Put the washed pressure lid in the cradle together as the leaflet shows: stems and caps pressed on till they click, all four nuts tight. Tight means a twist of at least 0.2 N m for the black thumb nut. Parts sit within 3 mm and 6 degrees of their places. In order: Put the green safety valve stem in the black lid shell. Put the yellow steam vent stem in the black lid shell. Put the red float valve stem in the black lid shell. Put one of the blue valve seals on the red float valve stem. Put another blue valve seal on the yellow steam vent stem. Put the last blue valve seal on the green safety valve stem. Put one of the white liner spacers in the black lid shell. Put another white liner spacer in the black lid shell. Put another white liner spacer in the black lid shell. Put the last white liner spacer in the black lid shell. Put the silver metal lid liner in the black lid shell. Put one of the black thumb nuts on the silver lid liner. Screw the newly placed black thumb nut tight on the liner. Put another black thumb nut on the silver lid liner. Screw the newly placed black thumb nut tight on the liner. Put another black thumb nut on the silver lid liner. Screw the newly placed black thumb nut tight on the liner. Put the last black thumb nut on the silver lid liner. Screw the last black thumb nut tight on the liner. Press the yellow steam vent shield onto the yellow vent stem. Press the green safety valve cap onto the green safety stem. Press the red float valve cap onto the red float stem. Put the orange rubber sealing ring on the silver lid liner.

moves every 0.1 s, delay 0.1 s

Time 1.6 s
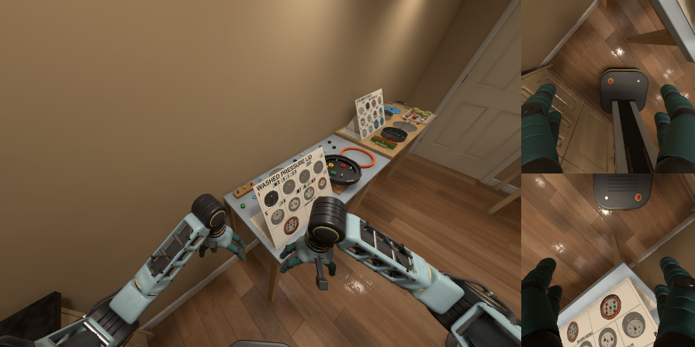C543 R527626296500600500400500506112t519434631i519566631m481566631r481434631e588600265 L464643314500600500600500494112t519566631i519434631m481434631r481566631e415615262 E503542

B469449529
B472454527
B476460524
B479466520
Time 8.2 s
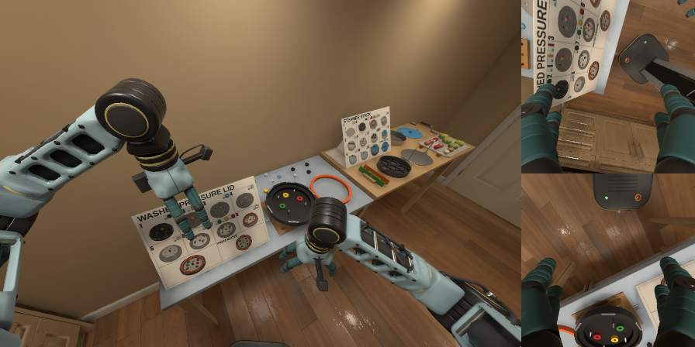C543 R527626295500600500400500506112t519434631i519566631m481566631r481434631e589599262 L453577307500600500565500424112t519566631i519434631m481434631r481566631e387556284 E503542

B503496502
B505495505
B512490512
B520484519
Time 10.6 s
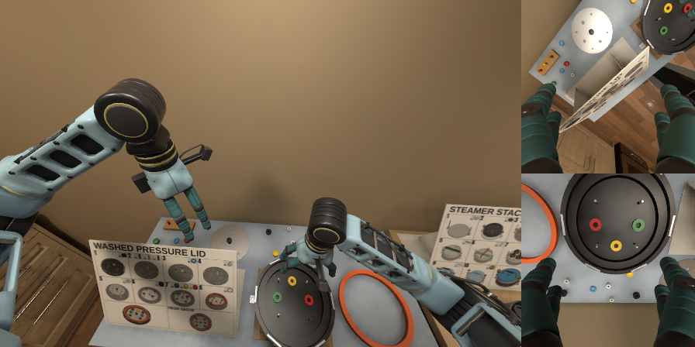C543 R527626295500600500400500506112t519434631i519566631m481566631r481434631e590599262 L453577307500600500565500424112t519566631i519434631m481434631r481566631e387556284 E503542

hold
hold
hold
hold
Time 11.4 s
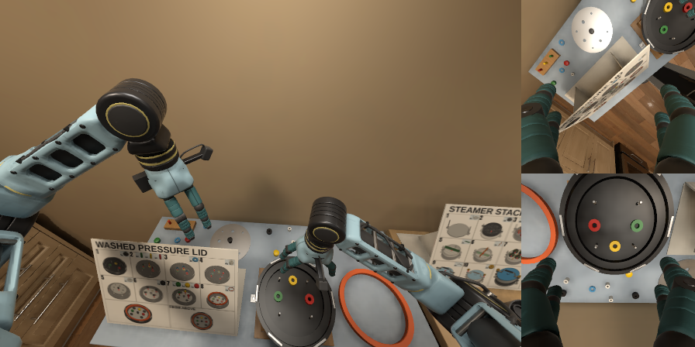C543 R527626295500600500400500506112t519434631i519566631m481566631r481434631e591600263 L453577308501600500565499424112t519566631i519434631m481434631r481566631e389556285 E503542

hold
hold
R500503499e500503500 L501503499e500504500
R500510498e500510500 L500510498e500511500
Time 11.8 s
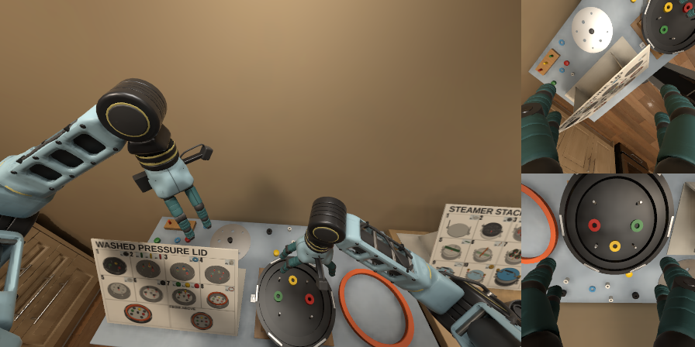C543 R527626295500600500400500506112t519434631i519566631m481566631r481434631e591599263 L453577308501600500565499424112t519566631i519434631m481434631r481566631e388556285 E503542

R500518498e500518500 L500517498e500518500
R501521499e500522501 L500521499e501522501
R501517500e500519501 L500517499e501519501
hold
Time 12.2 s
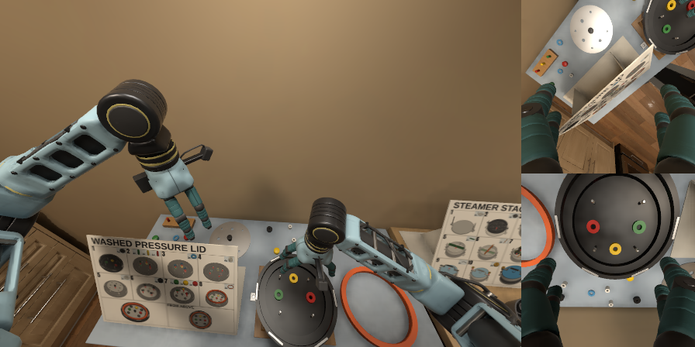C543 R527626295500600500400500506112t519434631i519566631m481566631r481434631e591599263 L453577308501600500565499424112t519566631i519434631m481434631r481566631e389555286 E503542

R500503499
hold
hold
hold
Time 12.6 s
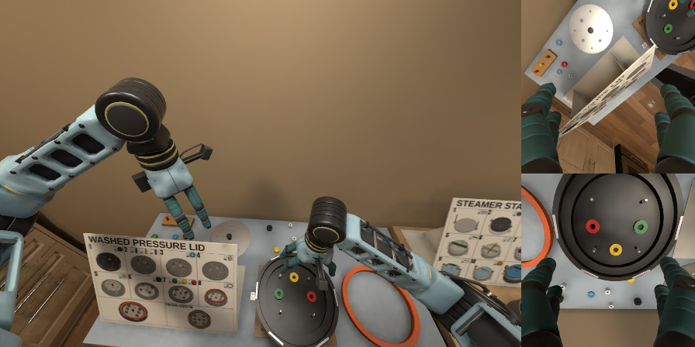C543 R527626295500600500400500506112t519434631i519566631m481566631r481434631e591600263 L453577308501600500565499424112t519566631i519434631m481434631r481566631e389556285 E503542

hold
E499504
L501500499 E496522
E492548
E488566
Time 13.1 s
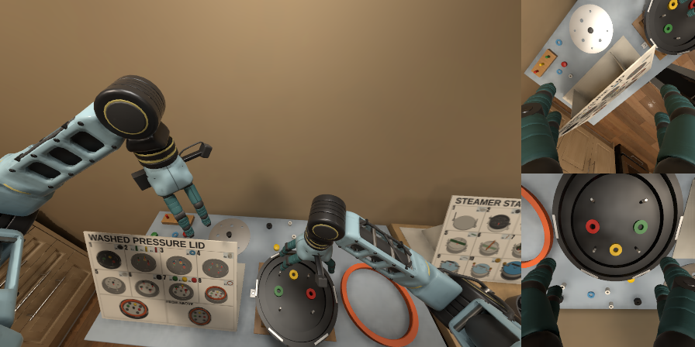C544 R527626296500600500400500505112t519434631i519566631m481566631r481434631e591599263 L453577308501600500565499424112t519566631i519434631m481434631r481566631e388556285 E503543

E489565
E492544
hold
hold
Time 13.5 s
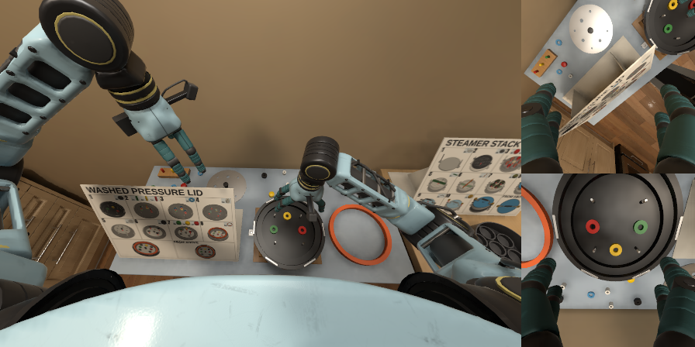C559 R524621301500600500400500501112t519434631i519566631m481566631r481434631e589594272 L450572310501600500569499427112t519566631i519434631m481434631r481566631e386551285 E500559

hold
hold
hold
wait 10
R508500501500499500500e510492500 L496506501500499500500t500493500i500507500m500507500r500493500e495498494
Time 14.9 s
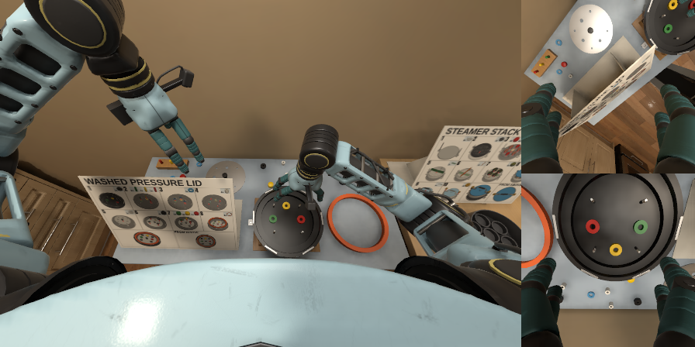C561 R524620302500600500400500500112t519434631i519566631m481566631r481434631e589593273 L449571310501600500569499428112t519566631i519434631m481434631r481566631e386550284 E500560

R518501504500497500500e522482500 L490514505500497500500t500488500i500512500m500512500r500488500e489495488
R532502508500493500500e537468497 L482525509500489500500t500489500i500512500m500512500r500488500e482493479
R543502511500489500500e545458492 L475534512500480500500t500489500i500511500m500511500r500489500e481499474
R550502514500484500500e545457484 L470542515500469500500t500489500i500511500m500511500r500489500e482505473
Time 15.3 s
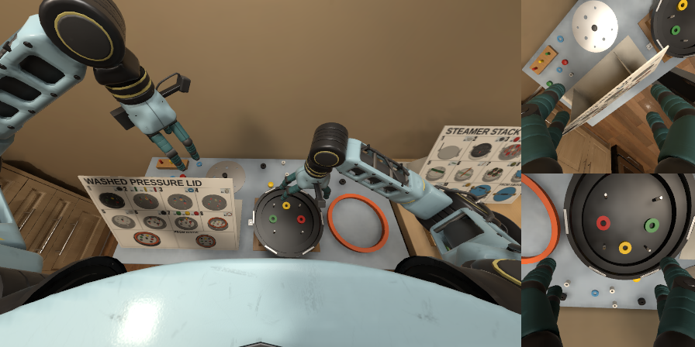C561 R531621304500600500400500495112t519434631i519566631m481566631r481434631e595588273 L445577313501600499574499433092t519554631i519446631m481446631r481554631e382549281 E500560

R554502515500481500500 L468546516500461501500t500489500i500511500m500511500r500489500
R556502515500479500500 L469548517501455501500t500489500i500511500m500511500r500489500
R558502514500479500500 L469548518501453501500t500489500i500511500m500511500r500489500
R560503510500480500500 L470548519501452501500t500489500i500511500m500511500r500489500
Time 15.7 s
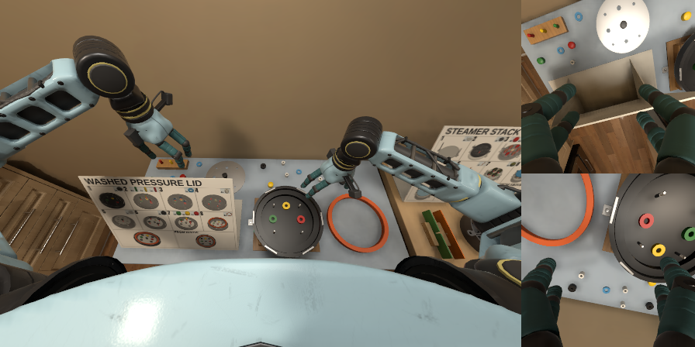C561 R549622309500600500404499472112t519434631i519566631m481566631r481434631e610574266 L434593319501600499597499474066t519540631i519458631m481458631r481542631e377551272 E500560

R562505505500482499500 L469548520501452501500t500488500i500511500m500511500r500489500
R560508499501487499500 L468549522501452501500t500488500i500512500m500512500r500488500
R555510495501492499500 L467549523501452500500t500492500i500512500m500512500r500488500
R541513494 L467551525501454500500t500494500i500506500m500506500r500494500
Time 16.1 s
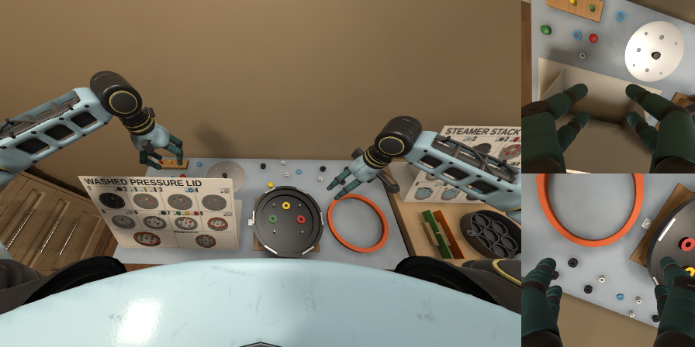C561 R570624311500600500411500454112t519434631i519566631m481566631r481434631e618563254 L423610327500600499595500531038t519525632i519471632m481471632r481529632e375555268 E500560

R526515496 L467552527501458501500i500506499m500506499r500494499
R512512498 L469554532501468501500t500491498i500512497m500512497r500488497
L473553537501478501500t500498499i500502499m500502499r500498499
R501502499 L486548542t500501500i500500501m500500501r500500501
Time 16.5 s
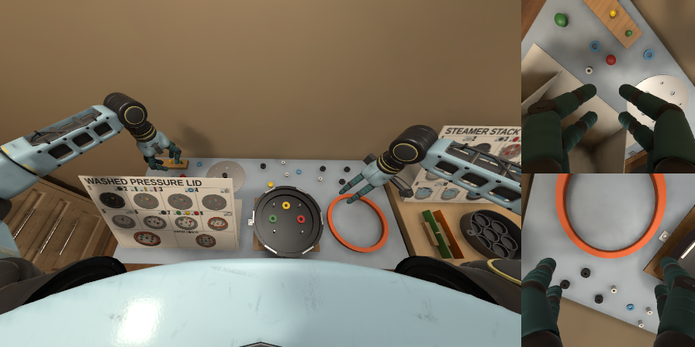C561 R579628310500600500412500452112t519434631i519566631m481566631r481434631e621557248 L414626336501600499574500568024t519520631i519479631m481479631r481521631e377561270 E500560

L498542542502495501500i500497501m500497501r500503501
L505534532
L506528518
L504518507
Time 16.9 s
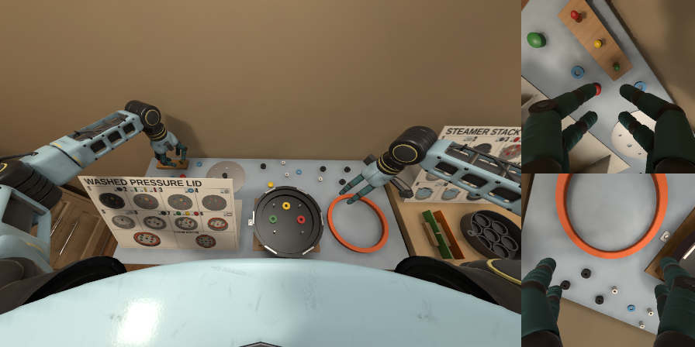C561 R579629310500600500412500452112t519434631i519566631m481566631r481434631e621556247 L411643350500600499566501575025t519520631i519479631m481479631r481521631e386568280 E500560

hold
L501502500501500500500
hold
hold
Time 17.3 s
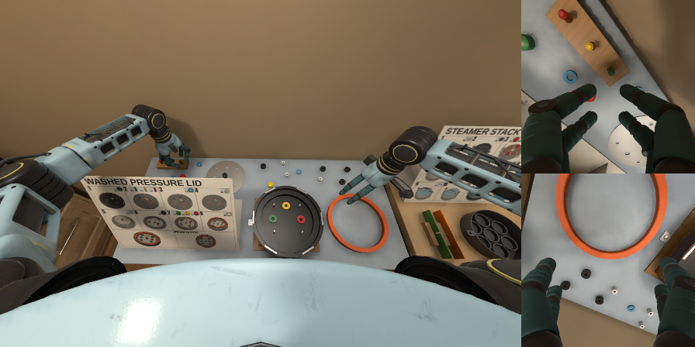C561 R579629310500600500412500452112t519434631i519566631m481566631r481434631e621556248 L412646352500600500566500575025t519520631i519479631m481479631r481521631e389571282 E500560

L499507502500499500500
L498514504
L498521505501498500500
L498524504
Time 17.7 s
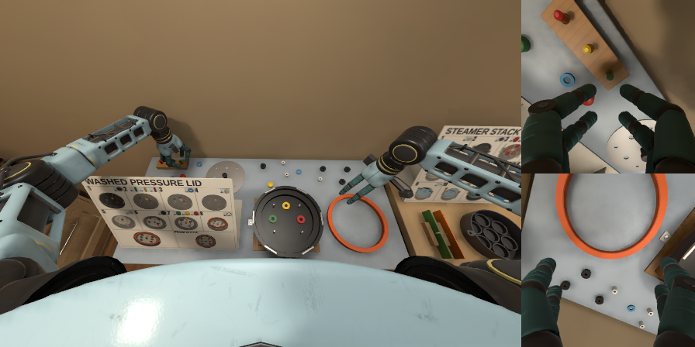C561 R579629310500600500412500452112t519434631i519566631m481566631r481434631e621556248 L411649353500600500566500575025t519520631i519479631m481479631r481521631e390572283 E500560

L498521502
L498515501500500500500t500495500i500505500m500505500r500495500
L499508500500501500500
L499504499500502500500t500495500i500505500m500505500r500495500
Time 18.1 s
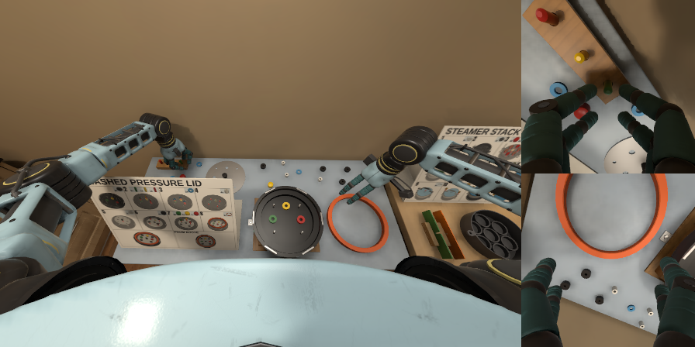C561 R579629310500600500412500452112t519434631i519566631m481566631r481434631e621556248 L410656354500600500565500576021t519518631i519481631m481481631r481519631e394575284 E500560

Lt500495500i500505500m500505500r500495500
L500499499t500495500i500505500m500505500r500495500
L500497499t500495500i500505500m500505500r500495500e499496502
L500495499t500495500i500505500m500505500r500495500
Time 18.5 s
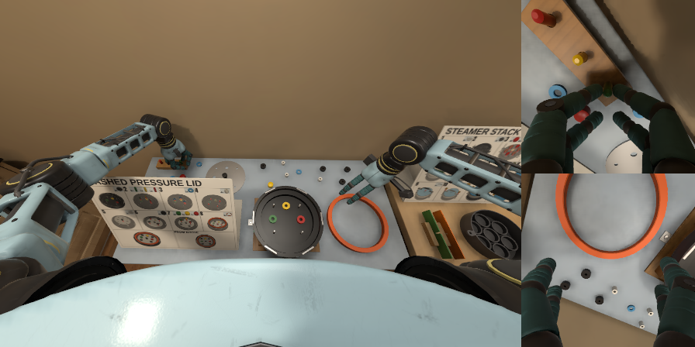C561 R579629310500600500412500452112t519434631i519566631m481566631r481434631e621556248 L410657354500600500566500575009t519512631i519487631m481487631r481513631e394575284 E500560

L500492499t500499500i500500499m500505500r500495500
L500488498t500500499i500500499m500505500r500495500
L500485497m500505500r500495500
L501483495t500495498i500507498m500504498r500496498
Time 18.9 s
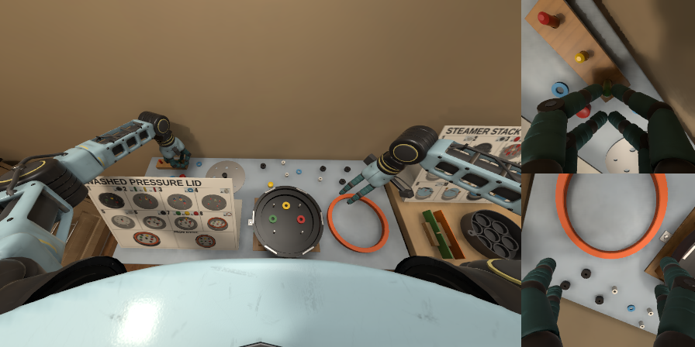C561 R579629310500600500412500452112t519434631i519566631m481566631r481434631e621556248 L410654354500600500566500575008t519511631i519486631m481493631r481507631e393573284 E500560

L509482493t500489496i500516494m500512493r500488493
L519482490500502500500t500487495i500518492m500515491r500485491
L534484486500510500500i500519491m500516491r500484491
L545486482500519500500t500487494i500521490m500517490r500483490
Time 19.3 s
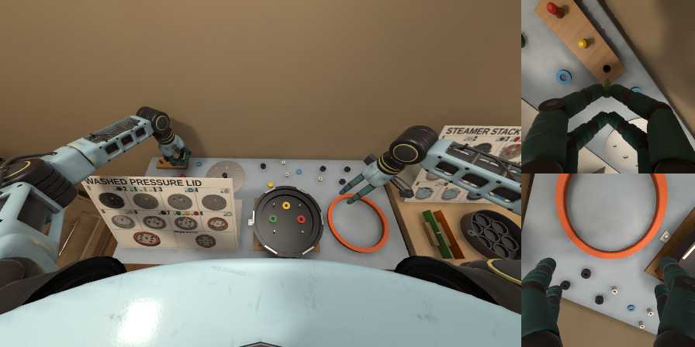C561 R579629310500600500412500452112t519434631i519566631m481566631r481434631e621556248 L415648352500600500567500574004t519509630i519488631m481495630r481505630e390571283 E500560

L553488478500530499500t500486493i500523488m500519489r500481489
L555490477499538499500t500485493i500524487m500520488r500480488e506498506
L554491477499543499500e508497509
L552491478499544500500
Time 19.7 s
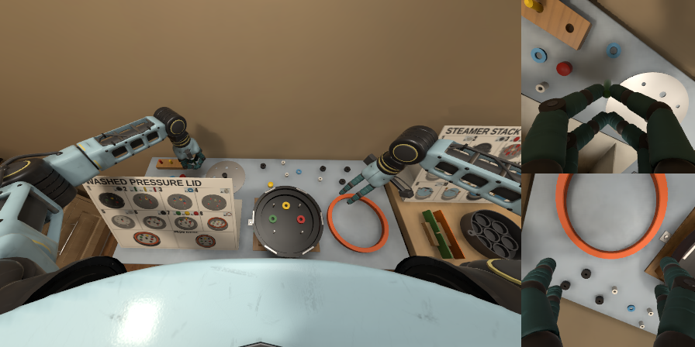C561 R579629310500600500412500452112t519434631i519566631m481566631r481434631e621557248 L432644345500600501589500545004t519508630i519488631m481495630r481505630e390571283 E500560

L549492479499545500500
L546492479499545500500
L543493481500545499500
L541493482500545499500
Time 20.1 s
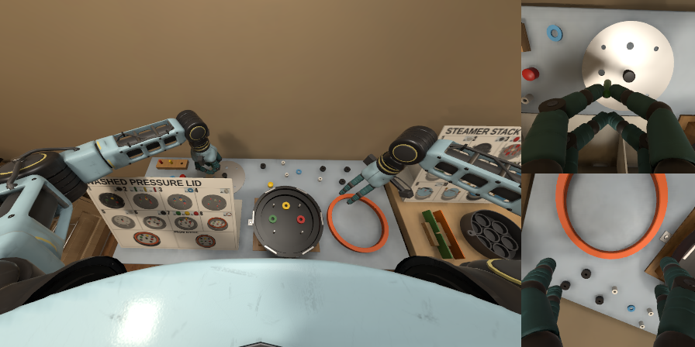C561 R579629310500600500412500452112t519434631i519566631m481566631r481434631e621556248 L449641338500600500600500493004t519508630i519488631m481495630r481505630e394571286 E500560

L542494483500545499500
L542493484499545500500e521498516
L542493484499545500500e523497517
L542493485500545500500e524497516
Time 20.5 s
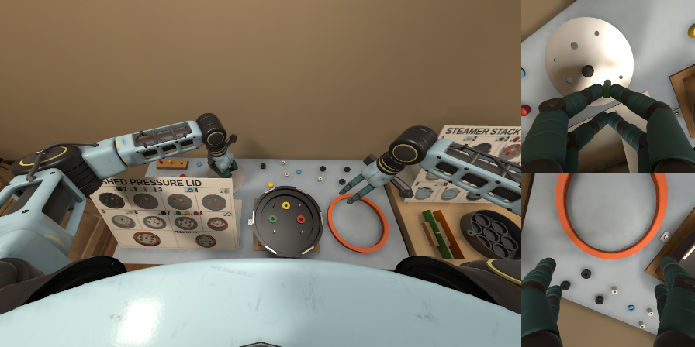C561 R579629310500600500412500452112t519434631i519566631m481566631r481434631e621556248 L462640333500600500585500447004t519508630i519488631m481495630r481505630e400571291 E500560

L541494483500545499500e525498515
L541494481500545499500
L539494476500545499500
L538493471500545500500
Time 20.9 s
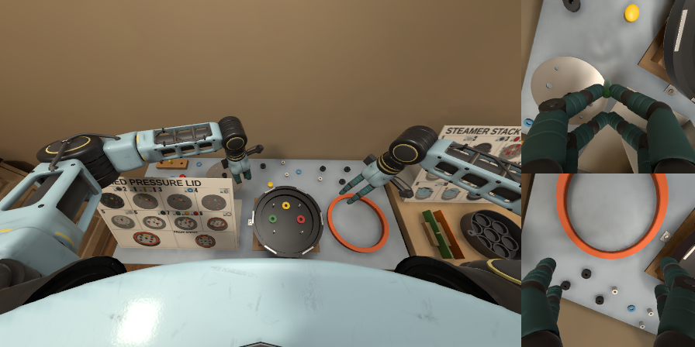C561 R579629310500600500412500452112t519434631i519566631m481566631r481434631e621556248 L479637326500600500539500408004t519508630i519488631m481495630r481505630e408570296 E500560

L536493464500545500500
L533493458499545500500
L530494452499543500500e521497507
L528495448499540499500e522497507
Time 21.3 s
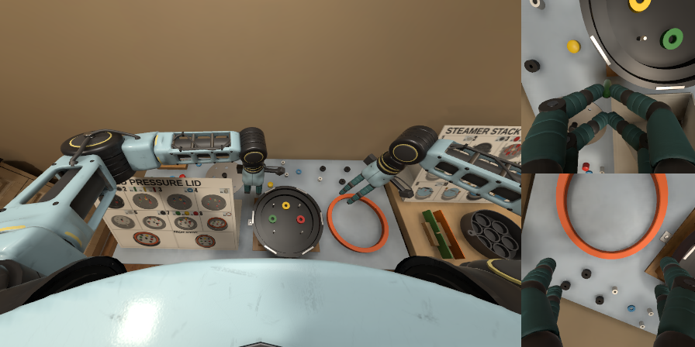C561 R579629310500600500412500452112t519434631i519566631m481566631r481434631e621556248 L490635316499600500491500400004t519508630i519488631m481495630r481505630e416570299 E500560

L525502449500532499500
L522509454500523499500
L515515467
L508517480499505500500
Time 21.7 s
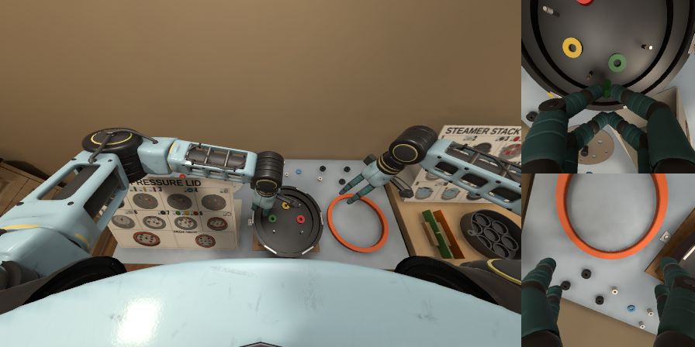C561 R579629310500600500412500452112t519434631i519566631m481566631r481434631e620556248 L500636297500600500450500413004t519508630i519488631m481495630r481505630e424570301 E500560

L502513491
L500507497
L499502499
hold
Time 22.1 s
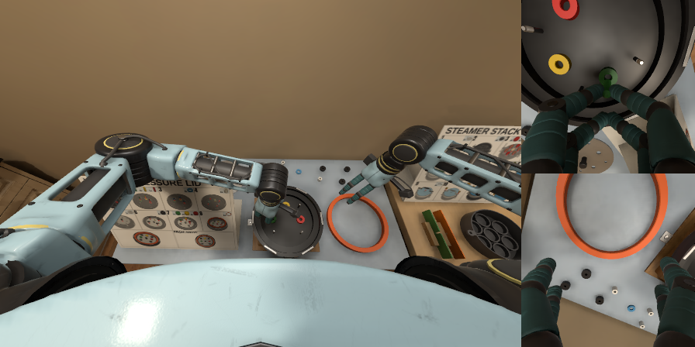C561 R579629310500600500412500452112t519434631i519566631m481566631r481434631e620557248 L502640294499600500448499415004t519508630i519488631m481495630r481505630e427573301 E500560

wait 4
L498499500
hold
L498500499
hold
hold
L500500498
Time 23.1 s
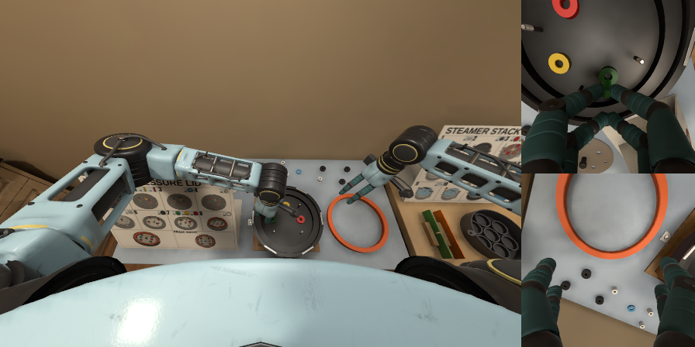C561 R579629310500600500412500452112t519434631i519566631m481566631r481434631e620556248 L502640294500600500448499415004t519508630i519488631m481495630r481505630e426573300 E500560

L501502497
L502504497
L501505497
L500507498
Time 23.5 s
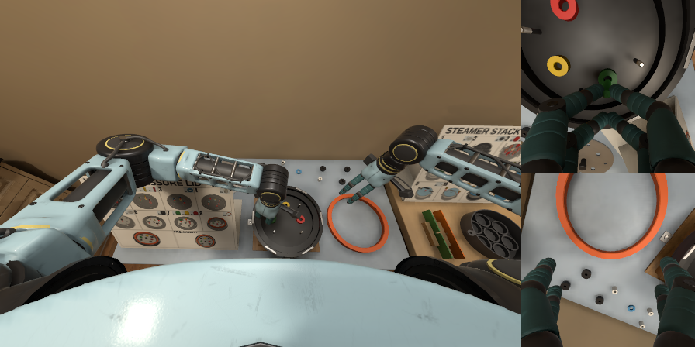C561 R579629310500600500412500452112t519434631i519566631m481566631r481434631e620556248 L502641293499600500448499415004t519508630i519488631m481495630r481505630e427574300 E500560

L499508498
L499509499
L499509499
L499508499
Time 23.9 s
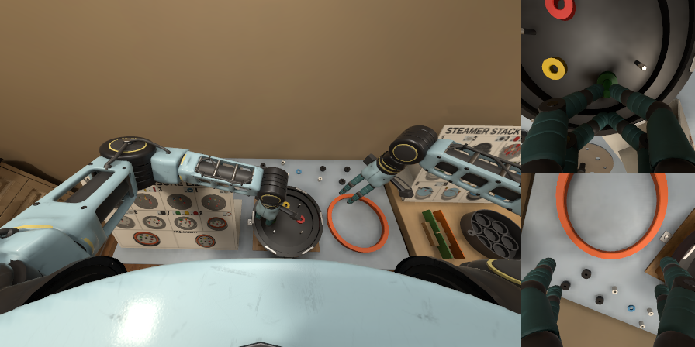C561 R579629310500600500412500452112t519434631i519566631m481566631r481434631e620556248 L502644293499600499448499415004t519508630i519488631m481495630r481505630e427575300 E500560

L499506499
L499504499
hold
hold
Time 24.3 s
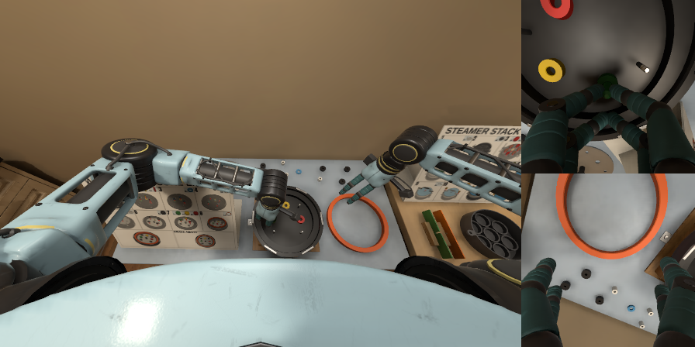C561 R579629310500600500412500452112t519434631i519566631m481566631r481434631e621556248 L502646293500600500448499415003t519508630i519489631m481495630r481505630e428576300 E500560

L498501499t500490496i500519491m500515492r500485492
L498500499t500496499i500507498m500505498r500495498
L499496499t500501500i500499500m500499500r500501500
L499492499t500503500i500497500m500497500r500503500
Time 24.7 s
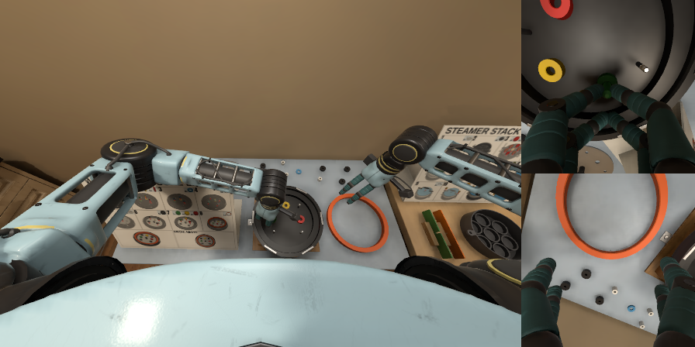C561 R579629310500600500412500452112t519434631i519566631m481566631r481434631e620557248 L502646293500600499448499415005t519509631i519488631m481494630r481506630e427576300 E500560

L499486500t500505500i500495500m500495500r500505500
L498481502t500509499i500491499m500490500r500510500
L494479510t500507500i500494500m500490501r500510501
L487480521500501500500i500498500m500492501r500508501
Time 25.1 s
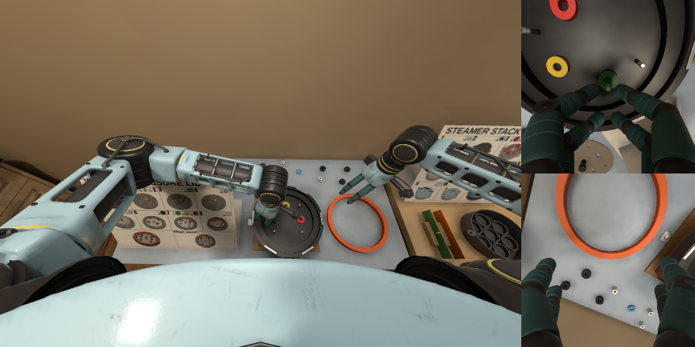C561 R579629310500600500412500452112t519434631i519566631m481566631r481434631e620556248 L502641294500600500448500415019t519517631i519481631m481487630r481513630e427575300 E500560

L478486536501504501500t500503500i500499500m500495500r500505500e481482503
L470493549501508502500t500502500e478481502
L464498558502512502500m500498500r500502500
L459501562502515502500
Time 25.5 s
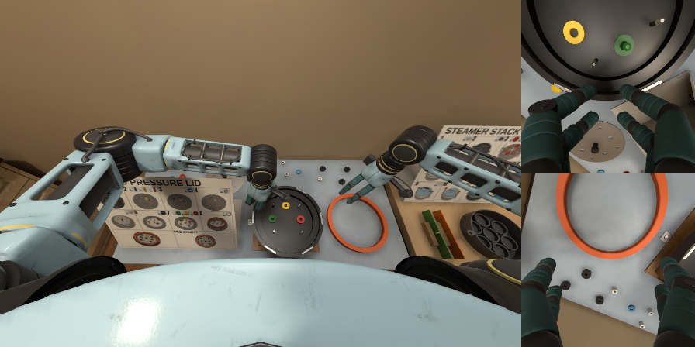C561 R579629310500600500412500452112t519434631i519566631m481566631r481434631e620557248 L495637307498600500443499418025t519520631i519480631m481481631r481519631e421569301 E500560

L455501559503517503500
L451502554503518503500
L447501547504519503500
L443501541504520503500e472488491
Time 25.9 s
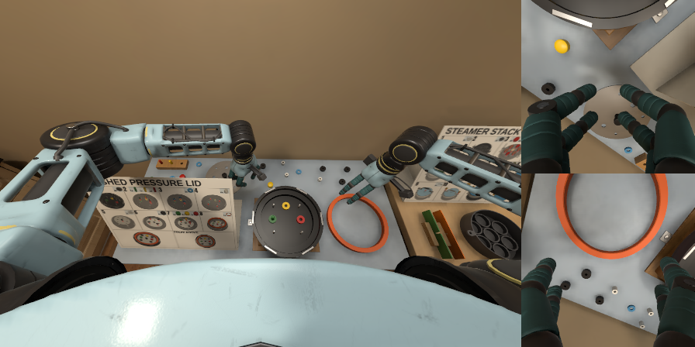C561 R579629310500600500412500452112t519434631i519566631m481566631r481434631e621556248 L479638328496600503427499431025t519520631i519479631m481480631r481520631e412565300 E500560

L439500535505521503500e469487488
L436500531505522503500e467487485
L434501527505522503500
L433502525505522503500
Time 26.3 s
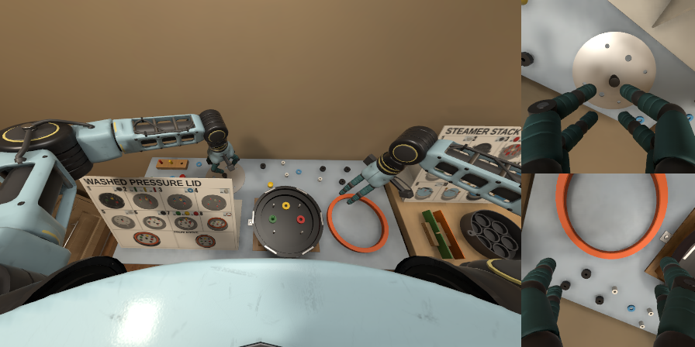C561 R579629310500600500412500452112t519434631i519566631m481566631r481434631e621556248 L459638341495599510412500452025t519520631i519479631m481480631r481520631e401561296 E500560

L432503523505521503500
L431502522505521502500
L430502520505520501500
L429502518505519501500e476494476
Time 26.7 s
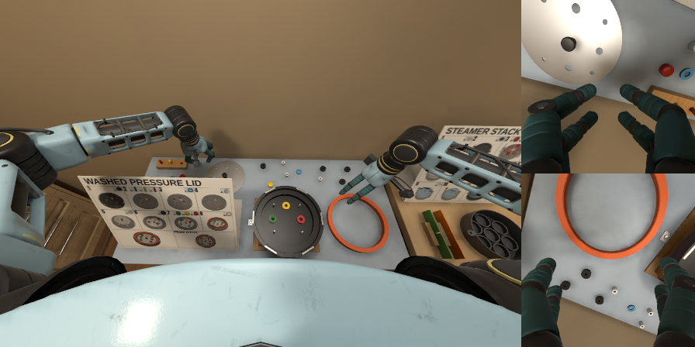C561 R579629310500600500412500452112t519434631i519566631m481566631r481434631e621556248 L435639350496599517403500476025t519520631i519479631m481480631r481520631e390558288 E500560

L429503517505517501500e481495480
L430503517504516501500
L435505517503512501500
L442509516503509501500
